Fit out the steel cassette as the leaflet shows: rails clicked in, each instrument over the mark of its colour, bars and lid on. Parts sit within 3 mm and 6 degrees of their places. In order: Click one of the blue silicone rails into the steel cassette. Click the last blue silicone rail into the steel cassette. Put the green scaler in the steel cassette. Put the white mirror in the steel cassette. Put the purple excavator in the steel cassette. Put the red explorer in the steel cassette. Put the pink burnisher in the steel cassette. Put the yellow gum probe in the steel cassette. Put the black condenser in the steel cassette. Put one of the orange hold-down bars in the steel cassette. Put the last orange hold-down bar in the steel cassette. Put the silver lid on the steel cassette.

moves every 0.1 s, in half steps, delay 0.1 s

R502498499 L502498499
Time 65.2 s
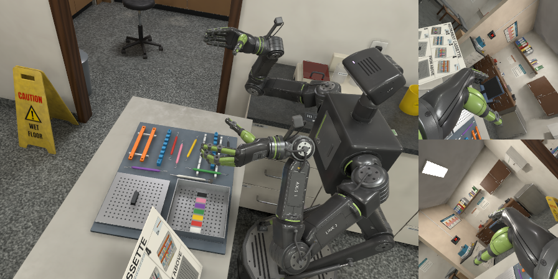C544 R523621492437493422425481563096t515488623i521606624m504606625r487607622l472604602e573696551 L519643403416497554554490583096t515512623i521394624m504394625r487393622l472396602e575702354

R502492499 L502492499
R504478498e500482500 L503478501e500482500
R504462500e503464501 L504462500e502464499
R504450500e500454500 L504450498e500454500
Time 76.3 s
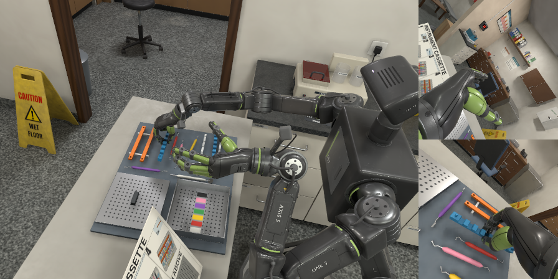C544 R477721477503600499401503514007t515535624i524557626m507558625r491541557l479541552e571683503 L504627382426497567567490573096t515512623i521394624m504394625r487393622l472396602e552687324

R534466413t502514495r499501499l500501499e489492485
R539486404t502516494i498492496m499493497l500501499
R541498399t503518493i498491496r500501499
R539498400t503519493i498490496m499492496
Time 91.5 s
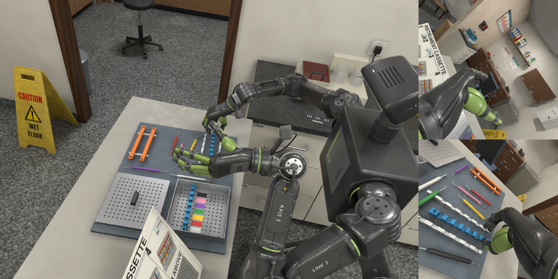C544 R526720489502600499401502510025t514527624i524567625m507567625r490541566l478539559e609686534 L504627382426497567567490573096t515512623i521394624m504394625r487393622l472396602e552687324

R499496448500496500500
R499496463500498500500
R501498478
R502498490
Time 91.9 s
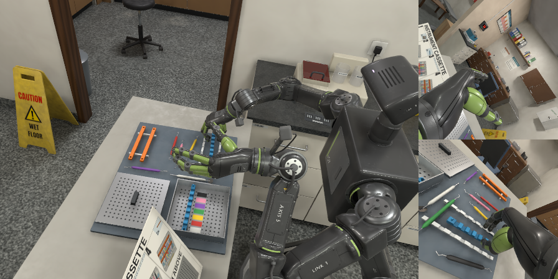C544 R525720481502600499400502509025t514527624i524567625m507567625r490541566l479539559e604688531 L504627382426497567567490573096t515512623i521394624m504394625r487393622l472396602e552687324

hold
R502498499
hold
R502508499
R500524500
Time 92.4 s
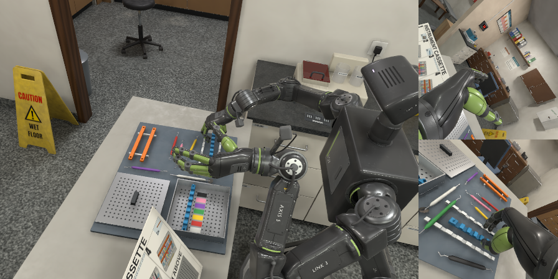C544 R525720480502600499400502509025t514527624i524567625m507567625r490541566l479539559e604688531 L504627382426497567567490573096t515512623i521394624m504394625r487393622l472396602e552687324

R500538500
R502546499
R500544500500500500500
R500534500
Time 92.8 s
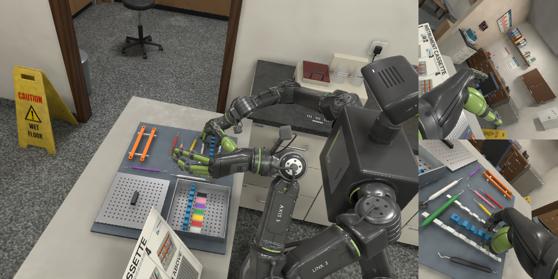C544 R525730481503600499400503509025t514527624i524567625m507567625r490541566l479539559e605692530 L504627382426497567567490573096t515512623i521394624m504394625r487393622l472396602e552687324

R502520499
hold
hold
R502502499
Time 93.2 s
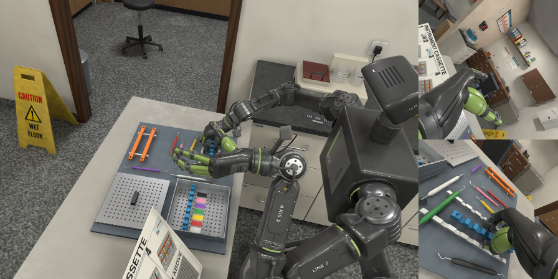C544 R524732481502600499400502509024t514527624i524567625m507566625r490541566l479539559e606693530 L504627382426497567567490573096t515512623i521394624m504394625r487393622l472396602e552687324

hold
Rt501504500i500495500m500496501
hold
Rt500504500i500495500m500495500
Rt500503500i500494500m500494499
Rt500503500i500495500m500494499
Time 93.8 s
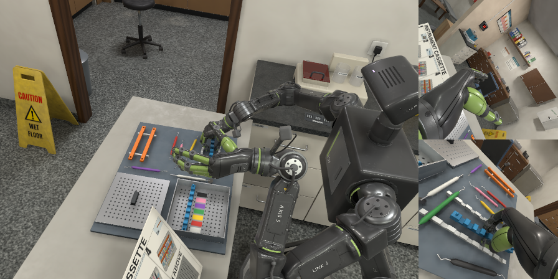C544 R524732481502600499400502509016t515531624i524561626m507563626r490541566l479539559e606693530 L504627382426497567567489573096t515512623i521394624m504394625r487393622l472396602e552687324

Rt500503500i500494500m500495500
Rt500499500i500498499m499500500
Rt501506498i499496498m499497498r500500499
Rt501515495i498493497m499494497r500500497l500500497
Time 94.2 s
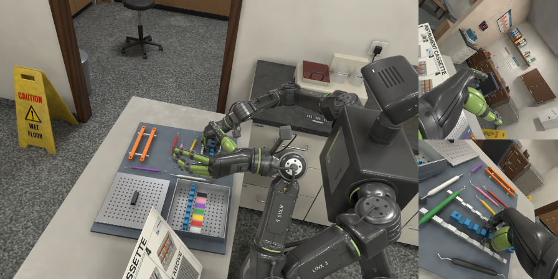C544 R524733481503600499400503509012t515532624i524558626m506559625r490541566l479539559e606693530 L504627382426497567567490573096t515512623i521394624m504394625r487393622l472396602e552687324

Rt502520493i498491497m500492496l501500497
Rr500500497
R502496499i498490497r500500497l501501498
R502490499i498490496m499492497l501500498
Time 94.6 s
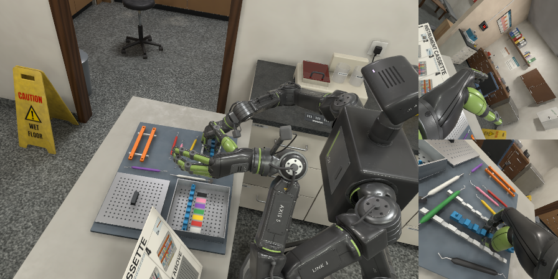C544 R525733481503600499400503509008t515534623i524557625m507558624r490541562l479539556e606693530 L504627382426497567567490573096t515512623i521394624m504394625r487393622l472396602e552687324

R500478500r500500497l500500498
R501458497l500500498
R502440495r500501497l500500498
R500434476
